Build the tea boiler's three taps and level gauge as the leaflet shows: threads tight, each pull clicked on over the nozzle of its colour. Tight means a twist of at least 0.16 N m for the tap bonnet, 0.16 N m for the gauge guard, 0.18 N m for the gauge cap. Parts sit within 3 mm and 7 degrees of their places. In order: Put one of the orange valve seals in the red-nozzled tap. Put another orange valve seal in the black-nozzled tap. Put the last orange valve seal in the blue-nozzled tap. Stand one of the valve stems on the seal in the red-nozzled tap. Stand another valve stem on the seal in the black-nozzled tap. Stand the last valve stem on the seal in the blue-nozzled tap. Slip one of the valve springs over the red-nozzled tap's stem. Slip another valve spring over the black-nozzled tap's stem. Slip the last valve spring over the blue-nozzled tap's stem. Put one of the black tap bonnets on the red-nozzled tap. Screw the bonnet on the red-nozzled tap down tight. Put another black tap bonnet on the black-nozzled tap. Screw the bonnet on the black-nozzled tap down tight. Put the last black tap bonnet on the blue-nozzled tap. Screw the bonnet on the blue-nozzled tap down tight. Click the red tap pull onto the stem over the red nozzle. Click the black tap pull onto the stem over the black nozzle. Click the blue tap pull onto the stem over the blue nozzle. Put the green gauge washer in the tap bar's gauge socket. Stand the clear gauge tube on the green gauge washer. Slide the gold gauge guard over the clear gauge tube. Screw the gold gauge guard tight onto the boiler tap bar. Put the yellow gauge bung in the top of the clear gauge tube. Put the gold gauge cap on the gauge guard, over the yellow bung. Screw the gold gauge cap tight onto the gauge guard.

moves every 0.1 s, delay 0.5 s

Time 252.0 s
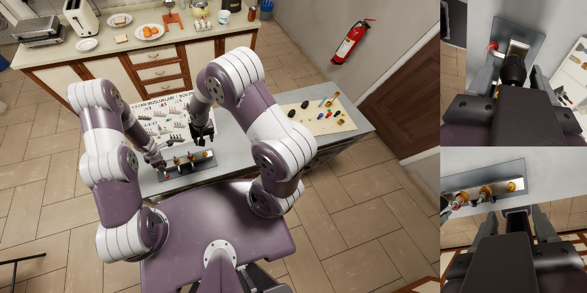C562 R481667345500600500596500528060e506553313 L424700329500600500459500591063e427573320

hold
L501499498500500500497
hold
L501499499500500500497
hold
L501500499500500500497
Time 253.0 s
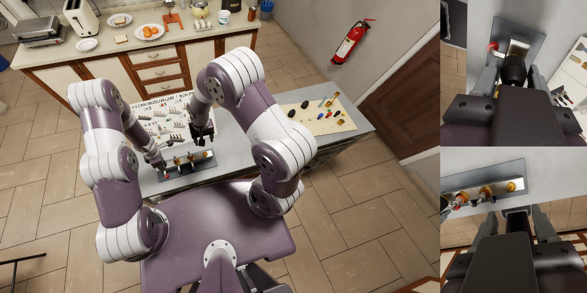C562 R481667345500600500596500528060e506553313 L424700329500600500459500591054e427573320

hold
L501499499500500500497
L501499499
L501499498500500500497
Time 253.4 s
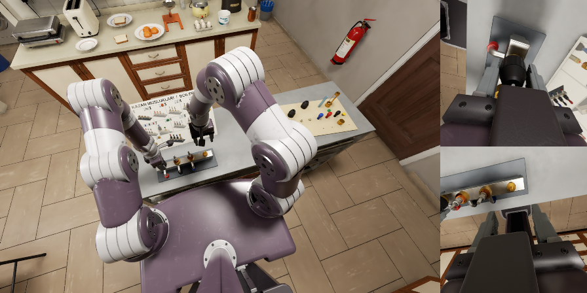C562 R481667345500600500596500528060e506553313 L424700329500600500459500591048e426573320

hold
L501500499500500500497
hold
hold
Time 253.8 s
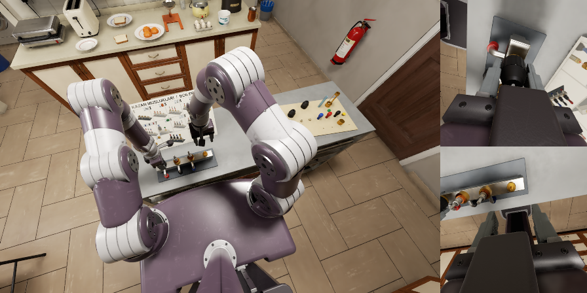C562 R481667345500600500596500528060e506553313 L424700329500600500459500591042e426573320

hold
hold
L501499498
hold
hold
